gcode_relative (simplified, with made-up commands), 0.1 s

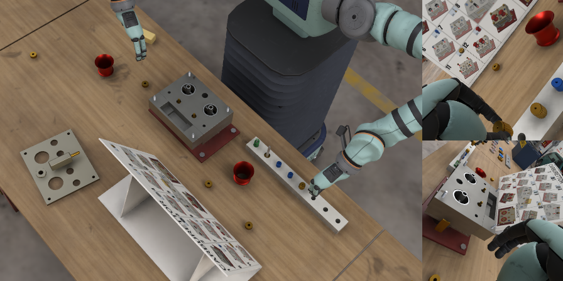R 476 -171 966, -1 0 -100, 36 93 0, 54, tips 13 6 105, 18 73 105, 3 72 105. L 379 429 873, 0 0 -100, -99 15 0, 4, tips 13 -27 104, 13 -50 105, 6 -37 54. Base. Camera 1048 630 2143, -38 -33 -86, -73 68 6

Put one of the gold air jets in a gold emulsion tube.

T1 G91 G1 X0.0 Y0.0 Z0.0 A0.0 B0.0 C0.0 S54.4
T2 G91 G1 X0.4 Y-0.4 Z16.6 A0.0 B0.0 C0.0 S0.0
